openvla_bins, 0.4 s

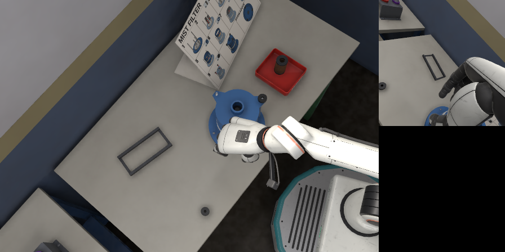R 138 90 1231, 10 30 95, -95 -26 18, 23, tips 21 35 177, 21 98 178, 9 62 105, -14 57 94, -30 55 84. Camera 2308, -9 -31 -95

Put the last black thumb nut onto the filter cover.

111 158 133 123 110 73 45 128 128 128 128 128 128 128 128 128 128 128 128 128 128 128
